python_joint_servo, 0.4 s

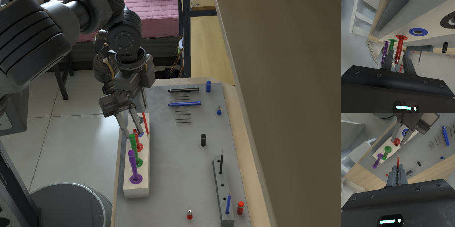R joints 144 35 -126 122 -68 31 -152, 444 -276 1130, 7 -4 -100, 61 79 1, 5. L joints 73 0 -82 108 -39 -34 93, 415 -237 1003, 20 -85 -50, 97 23 0, 26. Torso joints 721. Base. Camera 382 -942 1742, 14 70 -70, 97 -24 -4
right.servo_j([2.521, 0.607, -2.204, 2.136, -1.181, 0.549, -2.658])
right.gripper.move(0.005)
left.servo_j([1.271, 0.003, -1.434, 1.879, -0.686, -0.586, 1.619])
left.gripper.move(0.026)
torso.move(0.721)
base.move(0.000, 0.000, 0.000)

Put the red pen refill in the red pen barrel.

right.servo_j([2.554, 0.586, -2.151, 2.157, -1.161, 0.669, -2.765])
right.gripper.move(0.000)
left.servo_j([1.270, 0.004, -1.434, 1.879, -0.685, -0.587, 1.619])
